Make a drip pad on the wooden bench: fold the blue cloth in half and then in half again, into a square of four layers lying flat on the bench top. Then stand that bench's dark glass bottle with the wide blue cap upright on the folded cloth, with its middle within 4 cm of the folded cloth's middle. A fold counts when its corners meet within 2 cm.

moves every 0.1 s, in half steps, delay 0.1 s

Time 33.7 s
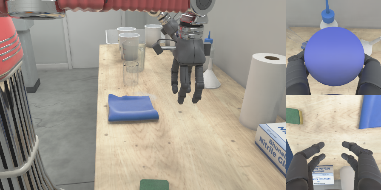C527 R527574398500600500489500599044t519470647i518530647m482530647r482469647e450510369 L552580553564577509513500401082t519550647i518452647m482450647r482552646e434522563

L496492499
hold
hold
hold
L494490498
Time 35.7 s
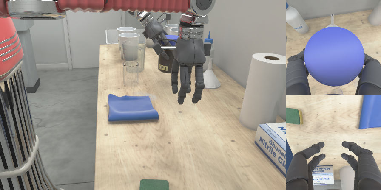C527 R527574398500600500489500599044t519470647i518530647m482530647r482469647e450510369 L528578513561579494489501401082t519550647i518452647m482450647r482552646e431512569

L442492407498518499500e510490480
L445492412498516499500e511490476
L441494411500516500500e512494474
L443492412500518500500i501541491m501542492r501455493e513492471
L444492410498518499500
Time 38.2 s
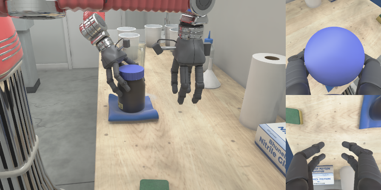C527 R527574398500600500489500599044t519470647i518530647m482530647r482469647e450510369 L489590449556577468450500413082t519550647i518452647m482450647r482552646e440518544

Li500499500
Lt500501500
Li500500499m500500501r500501500
Lt500503500i500498500m500498500r500502500
Lt500507500i500493500m500494500r500507500
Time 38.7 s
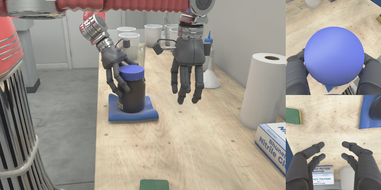C527 R527574398500600500489500599044t519470647i518530647m482530647r482469647e450510369 L489591449555577468450500413087t519552647i518449647m482447647r482554646e440519544

Lt499511499i500488500m500491499r500509500
Lt499511500i500487500m500489500r500511500
Lr500507500
Lt500503500i500496500m500496500r500503500
Lr500499500
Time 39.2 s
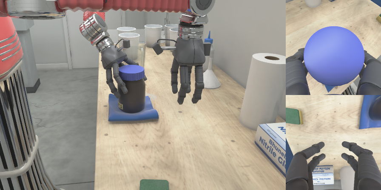C527 R527574398500600500489500599044t519470647i518530647m482530647r482469647e450510369 L489591449555577468450500413114t518565647i518436647m482435647r482566647e440519544

Lt500499500
L498494501
L488476507
L475454513
L458432523
L440422532e483442541
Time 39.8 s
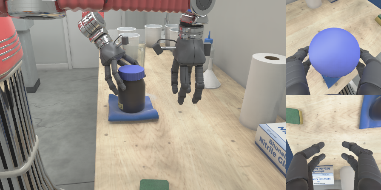C527 R527574398500600500489500599044t519470647i518530647m482530647r482469647e450510369 L487587450555577468450500413114t518565647i518435647m482435647r482565647e440516546

L425422540
L417432546
L412446549
L415456547
L428470539
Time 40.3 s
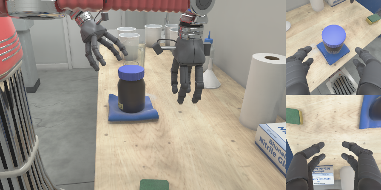C527 R526574398500600500489500599044t519470647i518530647m482530647r482469647e450510369 L469570460556576468450500413114t518565647i518435647m482435647r482565647e434504559

L448482528e484482526
L473492515e492488514
L490496505
L496498501
hold
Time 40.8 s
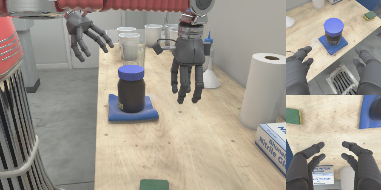C527 R526574398500600500489500599044t519470647i518530647m482530647r482469647e450510369 L458566467556577468450500413114t518565647i518435647m482435647r482565647e431500565

hold
hold
hold
hold
hold
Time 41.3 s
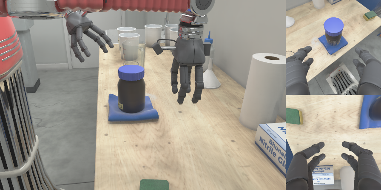C527 R526574398500600500489500599044t519470647i518530647m482530647r482469647e450510369 L458566467555577468450500413114t518565647i518435647m482435647r482565647e431500565

hold
hold
hold
hold
hold
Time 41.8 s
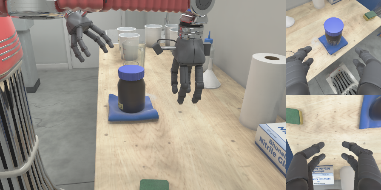C527 R526574398500600500489500599044t519470647i518530647m482530647r482469647e450510369 L458566467555577468450500413114t518565647i518435647m482435647r482565647e431500565

done
